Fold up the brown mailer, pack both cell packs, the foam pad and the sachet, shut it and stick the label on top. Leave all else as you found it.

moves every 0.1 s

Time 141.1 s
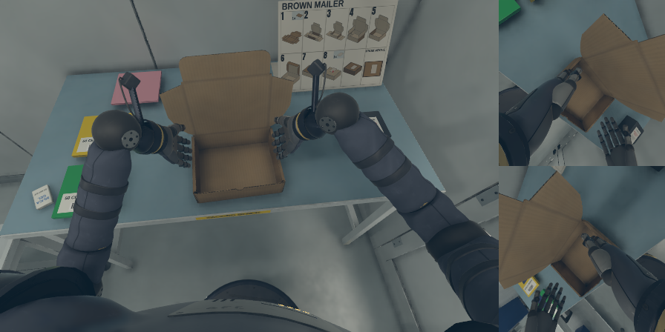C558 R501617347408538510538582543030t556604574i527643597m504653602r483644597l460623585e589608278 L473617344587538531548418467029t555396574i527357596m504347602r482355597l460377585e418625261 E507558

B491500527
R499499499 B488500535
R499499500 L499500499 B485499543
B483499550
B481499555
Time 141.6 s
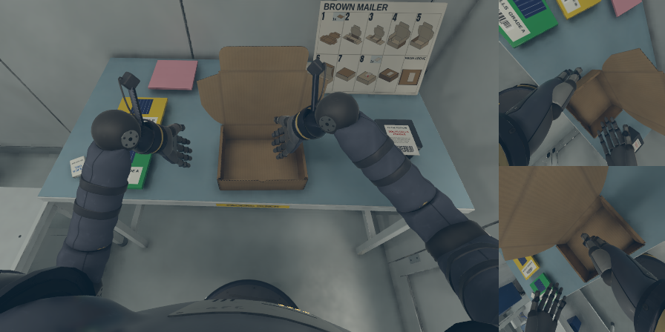C558 R501617347408538510538582543030t556604575i527643597m504653602r483644597l460623585e589608279 L473617344587538531547418467029t555396574i527357596m504347602r482355597l460377585e417625261 E507558

R499500499 L499500499 B479499560
B477499567
B475498572
B473498576
R499499499 L499499499 B472498579
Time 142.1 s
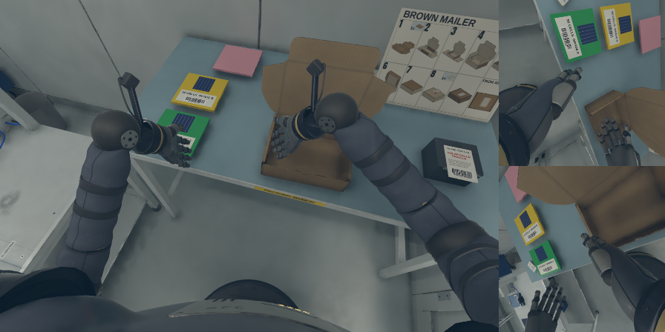C558 R501617347408538510538582543030t556604575i527643597m504653602r483644597l460623585e591608278 L473617344587538531547418467029t555396574i527357596m504347602r482355597l460377585e419625264 E507558

B472498581
B471498584
B470497585
B470497587
B470497585
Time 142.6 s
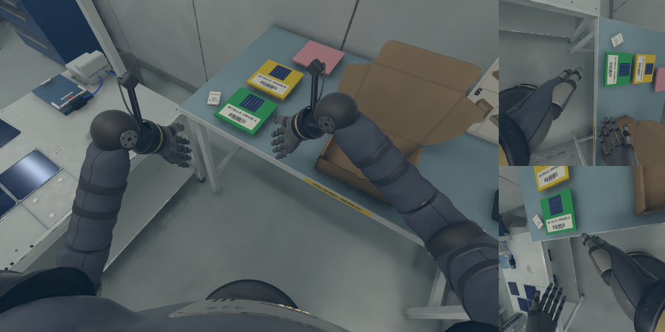C558 R501617347408538510538582543030t556604575i527643597m504653602r483644597l460623585e591608278 L473617344587538531547418467029t555396574i527357596m504347602r482355597l460377585e419625265 E507558

B471497583
B471497581
B472497579
B473498575
B474498572
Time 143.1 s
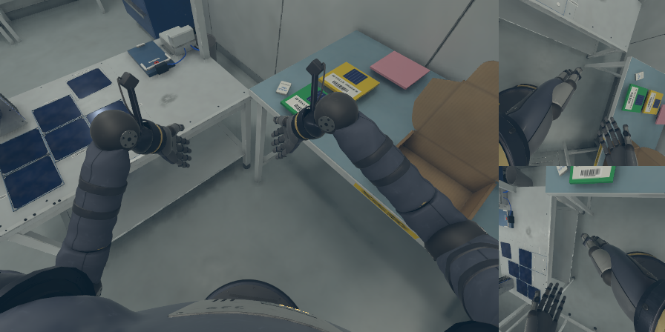C558 R501617347408538510538582543030t556604575i527643597m504653602r483644597l460623585e591608278 L473617344587538531547418467029t555396574i527357596m504347602r482355597l460377585e419625264 E507558

B476498568
B478498564
L501500501 B480498557
B482498551
R502500500 B484499544
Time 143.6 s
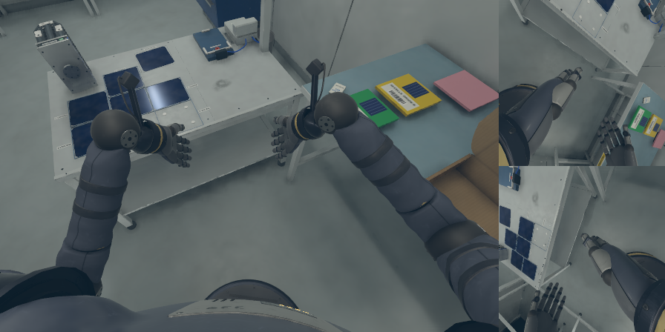C558 R501617347408538510538582543030t556604575i527643597m504653602r483644597l460623585e590608279 L473617345587538531547418467029t555396574i527357596m504347602r482355597l460377585e418625263 E507558

L501500500 B487499538
L502500500 B489499531
B492499524
B495499516
L501500501 B498499509
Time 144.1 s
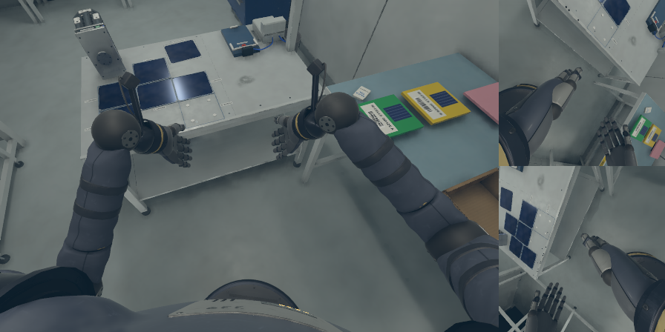C558 R501617348408538510538582543030t556604575i527643597m504653602r483644597l460623585e590608279 L473616345587538531547418467029t555396574i527357596m504347602r482355597l460377585e418625261 E507558

R502501501 B502499500
B509499490
B518499479
L502501502 B527499470
B534498462
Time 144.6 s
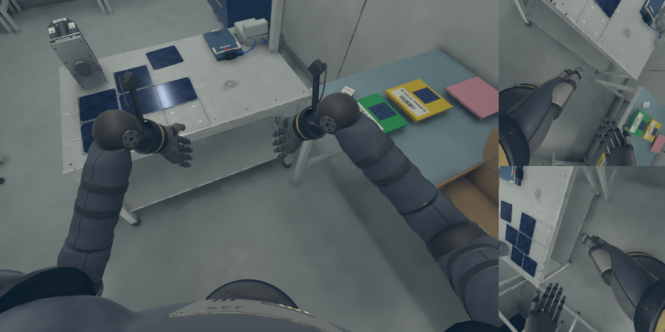C557 R502617348408538510538582543030t556604575i527643597m504653602r483644597l460623585e589608279 L474616345587538531547418467029t555396574i527357596m504347602r482355597l460377585e417625258 E507558

R501501502 B541498454
B547497445
B553497437
R502500501500501501500 L502500501 B557496431
B560496426
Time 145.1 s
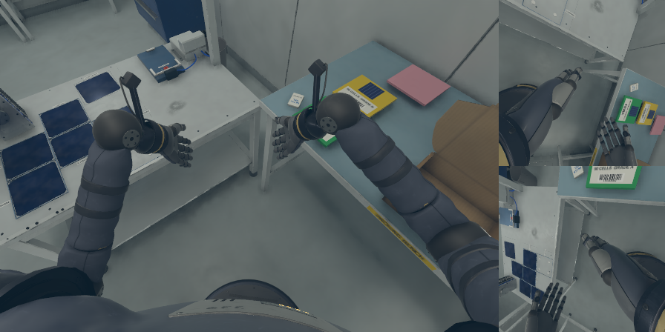C558 R502617347408537511538582543030t556604575i527643597m504653602r483644597l460623585e588608278 L474617345587538531547418467029t555396574i527357596m504347602r482355597l460377585e417625255 E507558

R502501501500500500500 B562496423
B563496422
R501500499 B563496421
L501500500 B561496423
B558496426
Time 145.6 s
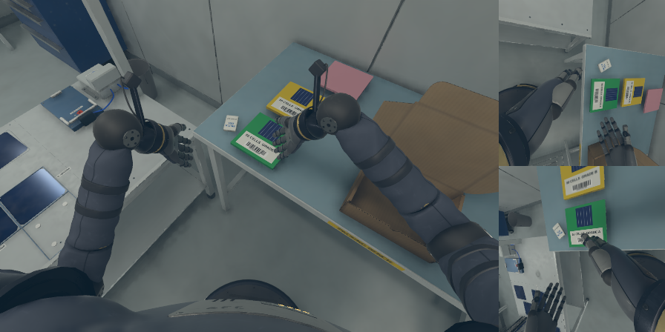C558 R502617347408537510538582543030t556604575i527643597m504653602r483644597l460623585e588608277 L474617345587538531547418467029t555396574i527357596m504347602r482355597l460377585e417625255 E507558

B554496431
B550497437
L500499498 B544497446
B537498454
L499499498 B529499464
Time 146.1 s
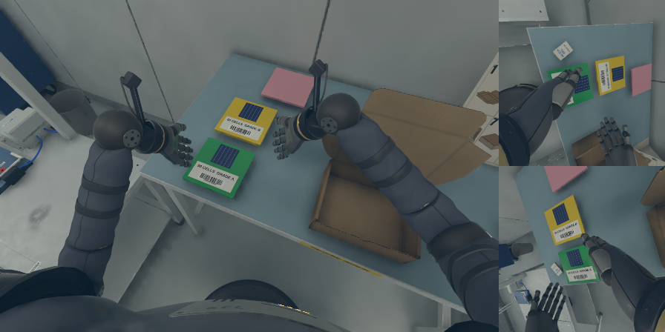C558 R502617347408537510538582543030t556604575i527643597m504653602r483644597l460623585e589608277 L474617344587538531547418467029t555396574i527357596m504347602r482355597l460377585e417625258 E507558

R499499498 B522499475
R498498498 L498499497 B513499485
R497499498 L498499498 B505499494
R498499498 L498499498
hold
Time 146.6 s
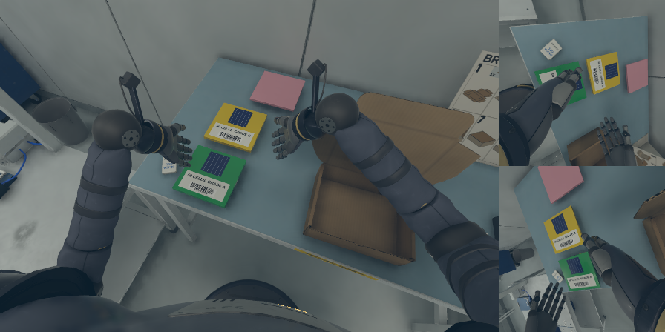C558 R501617347408537510538582543030t556604575i527643597m504653602r483644597l460623585e589608279 L473617345587538531547418467029t555396574i527357596m504347602r482355597l460377585e418625261 E507558

hold
hold
hold
hold
hold
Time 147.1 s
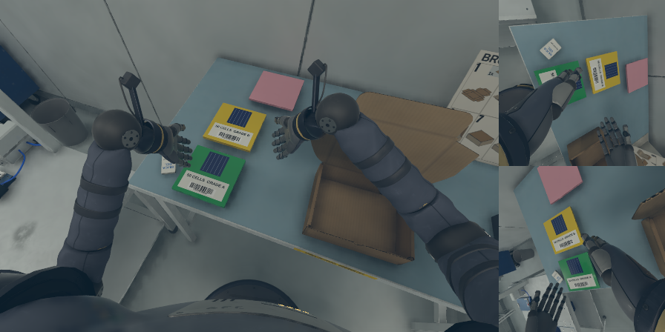C558 R501617347408537510538582543030t556604575i527643597m504653602r483644597l460623585e589608279 L473617345587538531547418467029t555396574i527357596m504347602r482355597l460377585e418625261 E507558

hold
hold
R498501499500501500500 L499501500500501500500 B500500500
R489503494500506500500 L491503501500507500500
R478505488500512500500 L482506502500513500500
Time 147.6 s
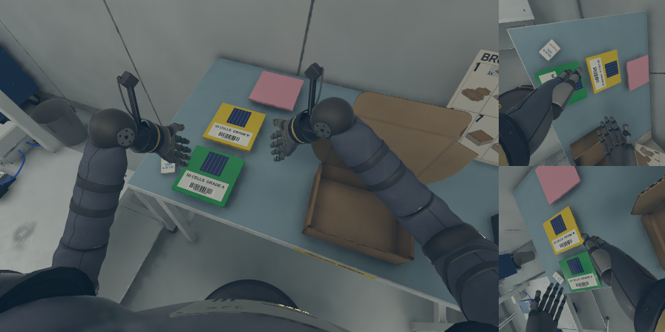C558 R500618347408537513539582542030t556604575i527644597m504653602r483644597l460623585e587609278 L472617344588538528546418465029t555396574i527357596m504347602r482355597l460377585e416625261 E507558

R471506485500516500500 L477507503500516500500
R470507485500517500500 L476507503500516500500
R472507485500516500500 L477506503500516500500
R473507485500516500500 L479506503500516500500
R473507485500516500500e465512494 L479506503500516500500
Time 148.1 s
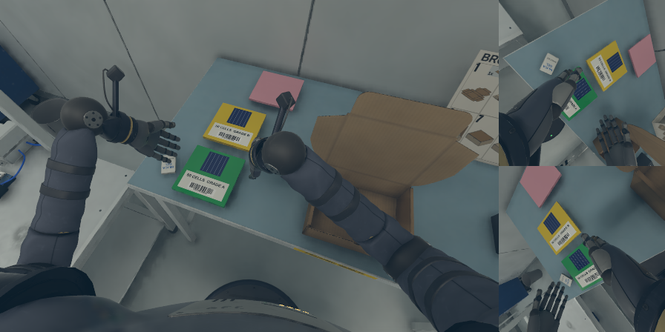C558 R484621339417538542551582527030t556604575i527644597m504653602r483644597l460623585e572618274 L459621345593538498532418452029t555396574i527357596m504347602r482355597l460377585e405619263 E507558

R474506486500515500500e466509494 L480506503500515500500
R483504491500510500500e478505496 L486504502500509500500
Re491502498
hold
hold
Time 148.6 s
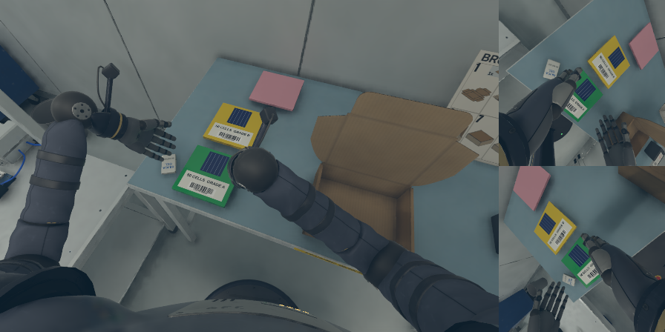C558 R479623336423537551554582521030t556604575i527644597m504653602r483644597l460623585e563620272 L455622345592538488527418449029t555396574i527357596m504347602r482355597l460377585e401616266 E507558

hold
hold
R498499500 L500500499
L501499498
hold
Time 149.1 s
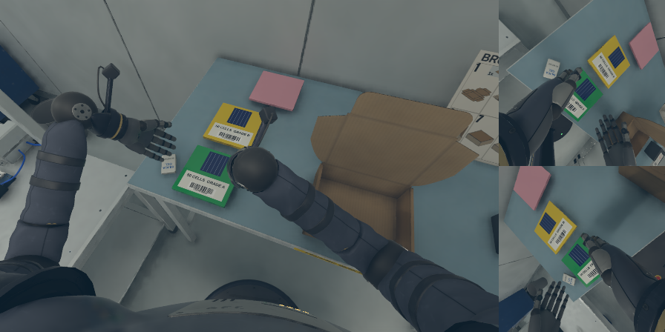C558 R478623336423537551554582521030t556604575i527644597m504653602r483644597l460623585e563620272 L455622345592538488527418449029t555396574i527357596m504347602r482355597l460377585e401617265 E507558

hold
hold
R499515501 L501515499
R498530501 L503529498
R497535501e505505489 L505535497
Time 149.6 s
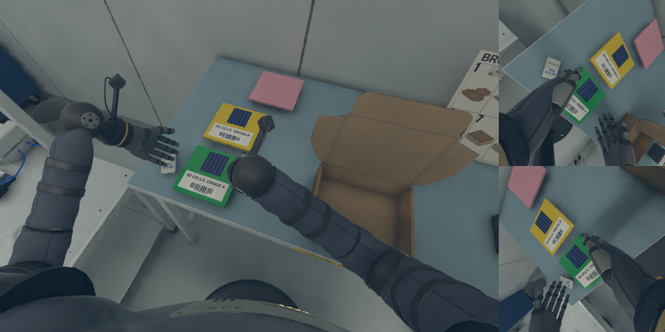C558 R478631337423537551554582521030t556604575i527644597m504653602r483644597l460623585e563622270 L456630344592538488527418449029t555396574i527357596m504347602r482355597l460377585e402618263 E507558

R496531501 L505531498
R495524503 L506524497
R492517503 L507517497
R490508503 L509509497
R490502503e487502498 L510503496
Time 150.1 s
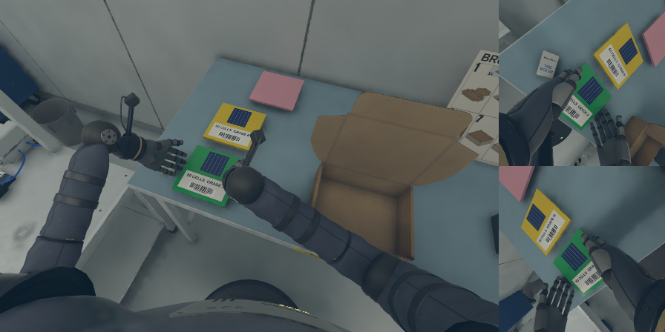C558 R474640338423537551554582521030t556604575i527644597m504653602r483644597l460623585e562623267 L459640343592538488527418449029t555396574i527357596m504347602r482355597l460377585e406620259 E507558

R490500503e485503497 L511500496
R489500503r500501500e485502497 L511499496
R490500503r499500500e489501498 L510500497
R492499503r499498503l500500499 L508500497r501503504
R494494502r499496505 L507495498
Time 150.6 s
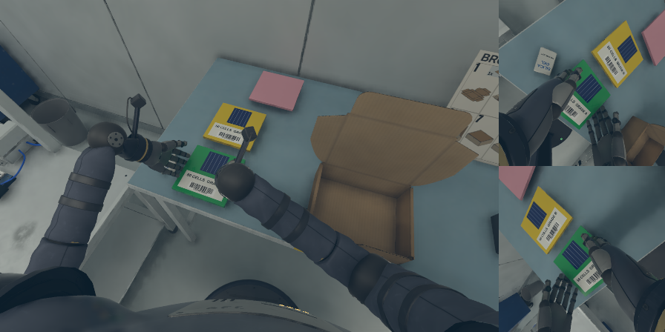C558 R471640339424540551556580520032t556604575i527644597m505658595r483650590l460624584e555624267 L463640342591540489529419449032t555396574i527357596m504342596r482350591l460377585e407621258 E507558

R495487502r499493509l500499501 L506488498m500505506r501505506
R496477501r499492510 L505478498m500507508r501506508
R496467500m501493508r500491511 L505469498m500507509r501507508
R496460500m501493509r501491512e495493513 L505462498
R497458500m501490512r501492510e498490518 L507460497m501508509r501507509
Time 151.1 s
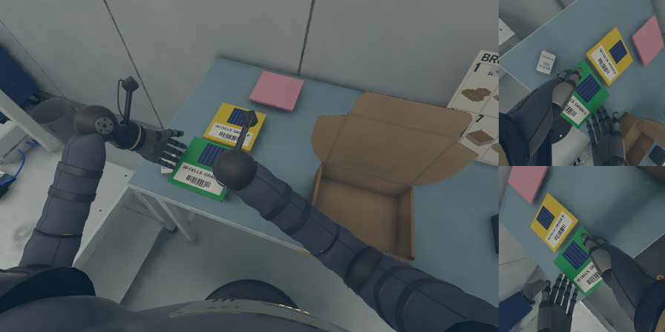C558 R471627339424540551556580520032t556604575i527644597m503658596r481649592l460623585e553622270 L463626342591540489530419449032t555396574i527357596m504342596r482351591l460377585e405620262 E507558

R506464498m501489513r501489512e502495510 L516466495m501509510r502510512
R517472495m502490511r501489512 L527475491m501510511r502511513
R531483490502498503500m502490511 L542485486
R541491487502498504500r502488512e538506484 L554493482m500510512r501513515
R546496485r502492507e545505478 L560498480499501496500m500511513r501512513
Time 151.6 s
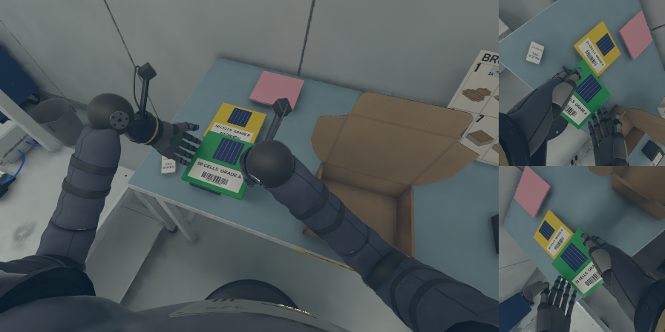C558 R488619335424541551557580519030t556604575i527644597m504653603r482644599l460623585e563622270 L478618337590542490531420449032t555396574i527357596m505342596r482351592l460377585e410620268 E507558

R546497485m501492508r501493506e540506469 L561498480r501512514
R545497486502498504500r501494505e534507462 L561498480m500513514r501513514
R545497486r501493505e537503463 L560499479499501495500m500514515r501514515
R545497486503498505500r501493505e544497465 L561499479
R546497485503498505500r500493505e548491463 L562498480m500514515r502515515e529505507
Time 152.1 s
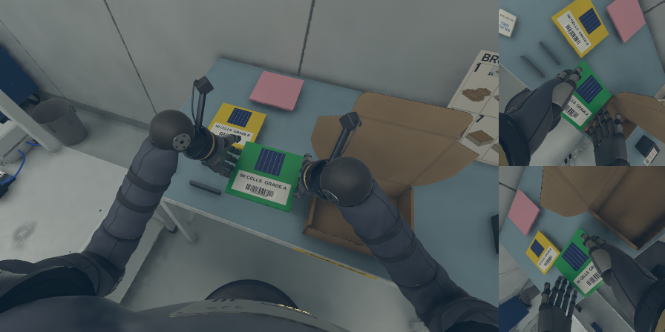C558 R516619327424541550557580520031t556604575i527644597m505656599r483647594l460623585e584622254 L506618329590542491532420449030t555396574i527357596m504345599r482353595l460377585e426625270 E507558

R546497485r500493506 L562498480m501515515r502515515e520499514
R545497485502497504500m500489512 L560498480499501495500m501515515e515495520
R544497485m500488513r500491509 L559498480r502514513e515492525
R544497485502498505500m500487514r500491510 L560498480m501514513e518489529
R545498485m500486515r500490511 L561498480e527491523
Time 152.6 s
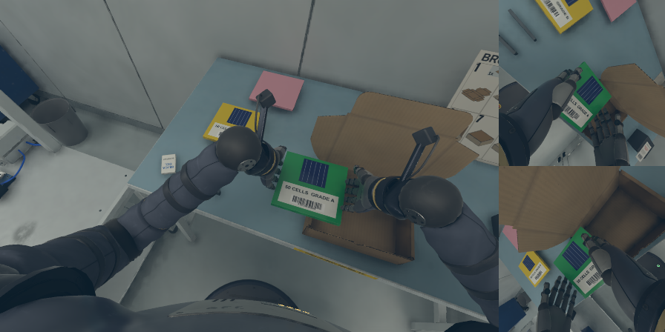C558 R544619319424542549557580520032t556604575i527644597m504657597r482648592l460623585e610610234 L534619321590542492533421449029t555396574i527357596m504348603r482356599l460377585e435621283 E507558

R545499485502498505500m501485515r500490512 L561497481r502512511e539496512
R545498485m501484516r500489512 L561496481499501494500m501512511e546499501
R544497485502498505500m501484516r500489513e523451454 L561497480e546498498
R543496486502497505500e511460456 L560497479m501511511r502511510e540490508
R539496487m501484516r500489512e501474460 L556496480e533483518
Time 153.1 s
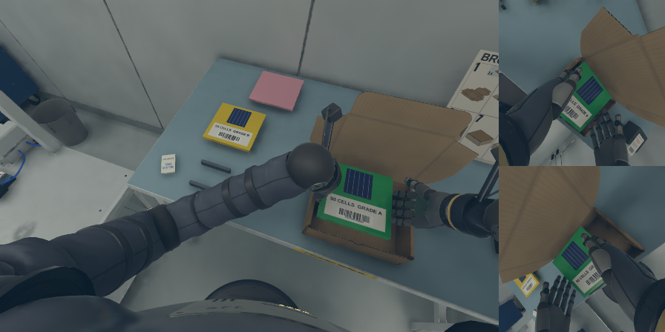C558 R571619311423542548557580521031t556604575i527644597m504656598r482647594l460623585e625585211 L561619314590542493533421449029t555396574i527357596m504347602r482356598l460377585e455618289 E507558

R521496493m501483517r501489512e496488475 L538495486m501512511r502511511e520487513
R502497498r501488513e496499490 L518496492m501511511e508496503
Rm501482517e498502497 Le501501498
Rm501482517r501487513 Lm501512512
Rm501482517r501487513 Lm501512512
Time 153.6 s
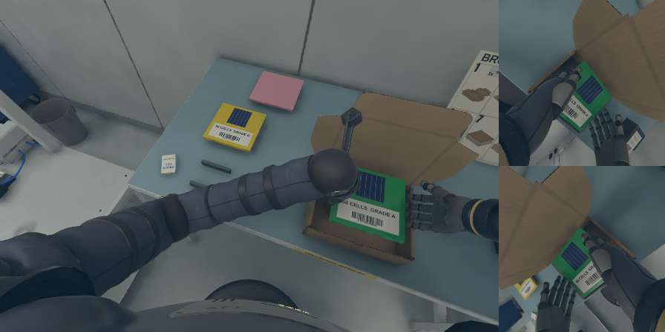C558 R577619309423542548557580521030t556604575i527644597m504654601r482646596l460623585e625581204 L566619312590542493533421449030t555396574i527357596m505346601r482354596l460377585e460614293 E507558

Rr501487513
R491500501m500482516r501487513 L509498495
R490509501 L508507495e495501501
R490519502 L507518495498501494500m501513512e489500505
R490527502 L507527495e487500504
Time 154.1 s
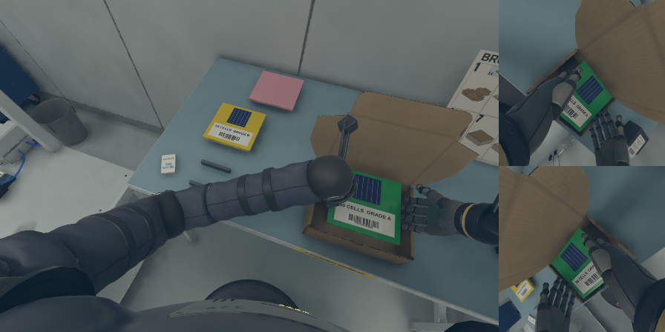C558 R577624309423542548557580521029t556604575i527644597m504653603r482644598l460623585e624582204 L566624312590543494534421449030t555396574i527357596m505346601r483354596l460377585e458613294 E507558

R490531502 L508530495m500514513e489504497
R490533501m500484514 L508532495r502514513
R490531500 L508530494
R489526500m500485514r501489511 L508524494
R489520501 L508518494499502495500m500514513r501514513e498505493
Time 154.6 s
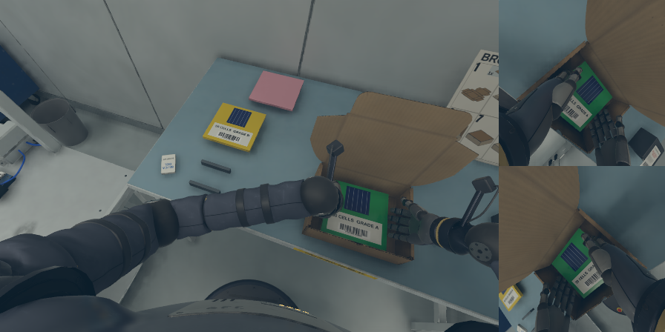C558 R577641309423542548557580521029t556604575i527644597m504653603r482644598l460623585e620589204 L566641312590543494534420450030t555396574i527357596m505346601r483355597l460377585e453616291 E507558

R490514501501499502500r501489510 L508512495500502497500e501500500
R490509501500499499500 L509507496501502500500m500514514e505495506
R491508501498498495500 L508506496502502505500m501514513e512489512
R492505502497498492500r500492507 L508504497503502508500r501512511e515484518
R494491502498499494500m499490509r499493506 L507490498502502506500m500510509r500511509e513478524
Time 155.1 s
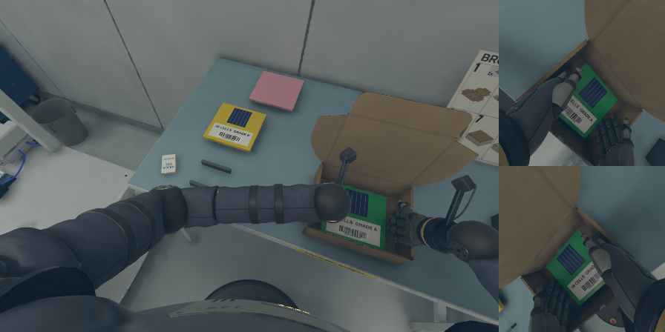C558 R576647309430555545568571518027t556604575i527644597m504647609r483639604l460623585e618593206 L566647311583556495544429445026t555396574i527357596m504353608r483361604l460377585e458612296 E507558

R494473501499499498500m500492506r499494505 L505472498500501502500e509478523
R495459500m501494505 L503457497500501499500r502509507e507481517
R495454499m501495504r501496504 L502452496m501503503r502507505e506479518
R495453500r501497503 L503452497m501501501r502504503e506474521
R492456502m502496503r501498502 L500456500r502502502e503473522
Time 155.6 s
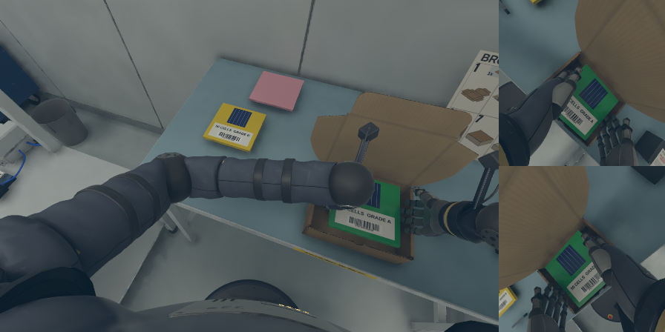C558 R576627309431557545569570517027t556604575i527644597m503647608r482639604l460623585e624587209 L567626311582557495545430445026t555396574i527357596m504353609r482363604l460377585e462600308 E507558

R478470506502499503500m502497503r501498502 L481470505499501497500m501500500e481491513
R462485509502499504500m502495504r501499501 L460485511498501496500m501500500r502502502e457509502
R453492512502500504500m501496504r501500500 L447494515498501495500m501499499r502502502e444512499
R453495513502500504500m500505496r500505495 L444497517499501496500m500496495r499494494e440508498
R455497513501500504500m499508492r500506494 L446497516499501496500m500495494r498492493e442511489
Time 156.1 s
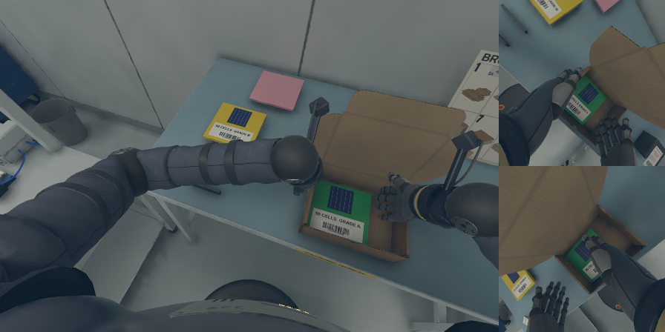C558 R557620314428552546565574519027t556604575i527644597m505648608r483641601l460623585e623595223 L545619317585552493540426446028t555396574i527357596m505350605r484360603l460377585e442600310 E507558

R458497512501500504500m499507493r500505495 L449497516499500496500m499496495r498493493e443508484
R458497512501500504500m499504495 L449497516499500497500e442500486
R456497511501500503500 L447497516499501497500m500499499e442491487
R456497512501500503500 L446497516499501496500e441487484
R457496512501500503500 L447497516499500496500e443484481
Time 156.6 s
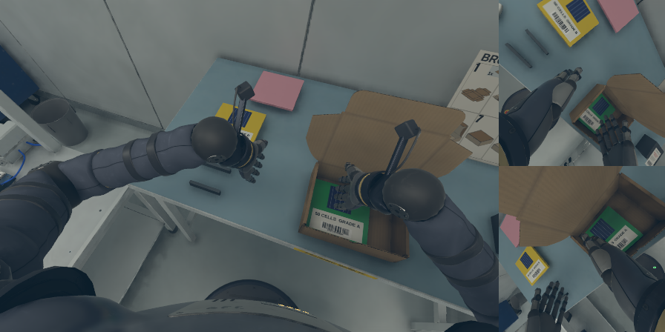C558 R534618321425546547560577520030t556604575i527644597m504653602r483645598l460623585e606613241 L517618326588546492535423447029t555396574i527357596m504347602r482355598l460377585e411599302 E507558

R457496512501500504500 L448497515499500497500e446481478
R457496511502500504500 L448497515499501497500e449477476
R458497511502501503500 L448496515498501497500e452474474
R458497512501501503500 L449497516498500497500e457472474
R461497516501500503500 L452498520499500497500
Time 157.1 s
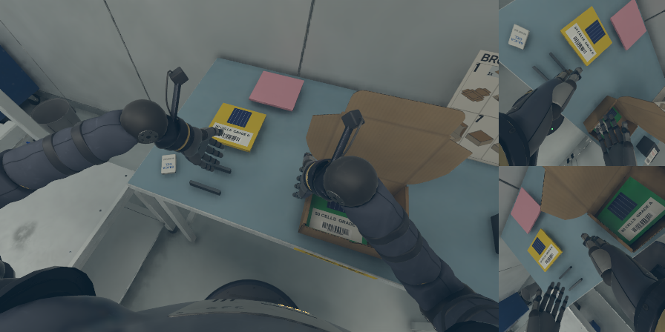C558 R511616327423540549555580522030t556604575i527644597m504653602r483645598l460623585e586621256 L489616334591541490531420449029t555396574i527357596m505347602r482355598l460377585e385587289 E507558

R465498520501500503500 L457500524499500497500
R473500527 L467501531
R480503535500501502500 L476502537500501499500
R488505543e485493525 L485504545500501499500
R494506549e490490527 L492506550
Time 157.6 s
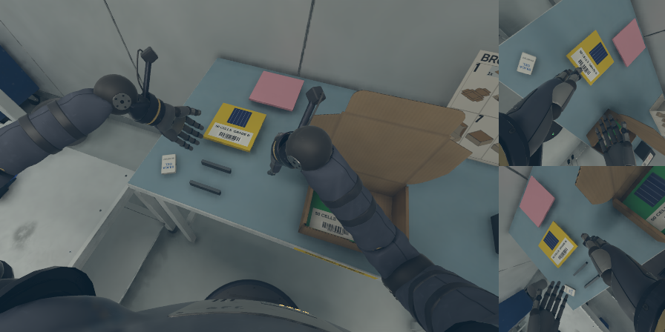C558 R499618345422538550553582522030t556604575i527644597m504653602r483645598l460623585e572621268 L475617354592537489527418449029t555396574i527357596m505347602r482355598l460377585e380581287 E507558

R497507553e490488528 L496507553
R497507553e487486528 L498507554
R498507553e487485528 L498507554
R498507554e486483528 L498507553500500500500
R498507554500501500500e484480528 L498508553
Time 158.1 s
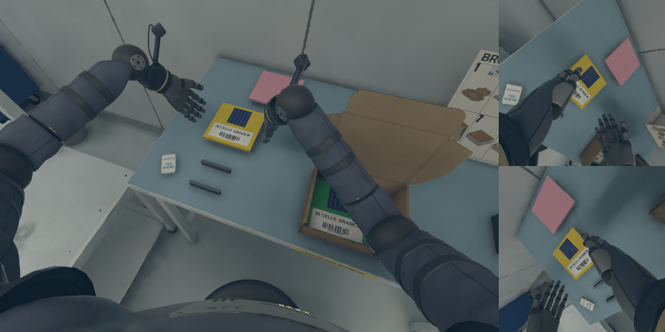C558 R496621374421537549553582522030t556604575i527644597m504653602r483645598l460623585e565613283 L473621382592537488526418449029t555396574i527357596m505347602r482355598l460377585e395585302 E507558

R499506550e484479527 L498507550501500501500
R501504531 L499505531
R502501511 L499502511
L499499500500499501500
R500498498
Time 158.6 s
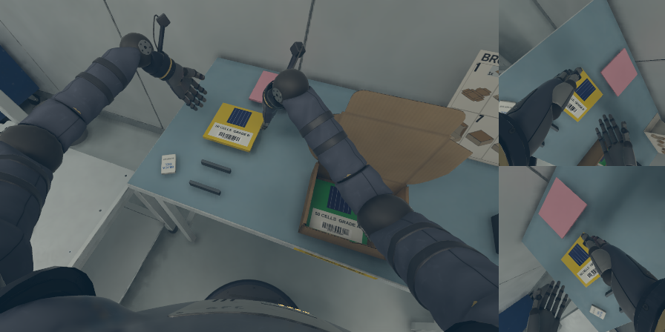C558 R496623384422537550553582522030t556604575i527644597m504653602r483645598l460623585e561608290 L473622393592538488527418449029t555396574i527357596m505347602r482355598l460377585e405584310 E507558

hold
hold
hold
R501500500 L501500500
R502500500 L501500499
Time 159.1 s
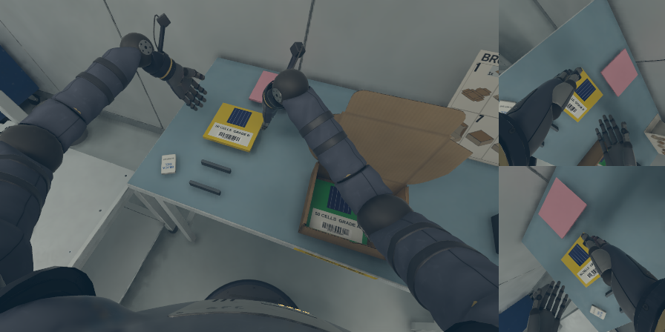C558 R496623385422538550553582522030t556604575i527644597m504653602r483645598l460623585e561608290 L473622393592538488527418449029t555396574i527357596m505347602r482355598l460377585e405584310 E507558

hold
hold
hold
hold
R501496477 L502497478
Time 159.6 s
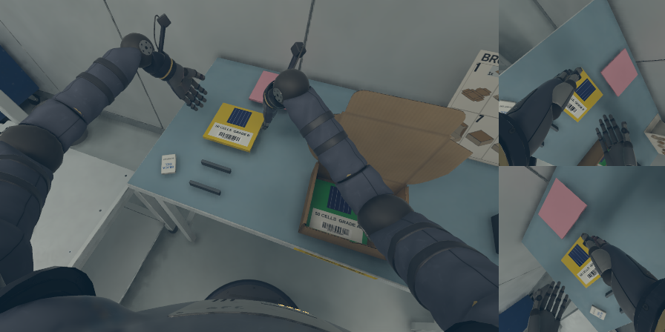C558 R497623384422538550553582522030t556604575i527644597m504653602r483645598l460623585e561608290 L473622392592538488527418449029t555396574i527357596m505347602r482355598l460377585e405584310 E507558

R501493455 L503493454
R502492444e517521471 L504491442
R501491444e517518472 L504490442
R502494445500499500500e515516472 L505492443500499499500
R502495446e513515471 L505493445
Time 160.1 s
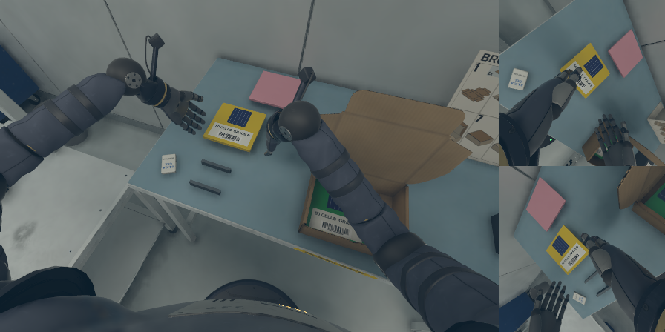C558 R498619356422538550554582522030t556604575i527644597m504653602r483645598l460623585e568617276 L475619363592538490528419449029t555396574i527357596m505347602r482355598l460377585e387585295 E507558

R503494447e513513471 L506493446
R505493448e513511472 L507493446
R511494453500499500500e517509473 L514494452
R519495460e521506474 L522495460500500500500
R527498469500499499500e527502475 L533498469500500501500
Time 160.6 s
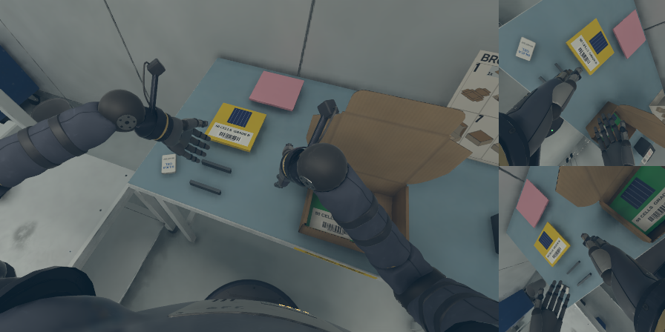C558 R504616332422538550554581522030t556604575i527644597m504653602r483645598l460623585e577623262 L483615338592538491528419449029t555396574i527357596m505347602r482355598l460377585e379582285 E507558

R535499477499499499500e532497476 L542500474500500502500
R541500483499499499500e536493476 L549500479
R544500485499499498500e539490474 L553500482500500502500
R545500487e540486472 L554500484
R545501488500500498500e540482470 L554500484501500502500
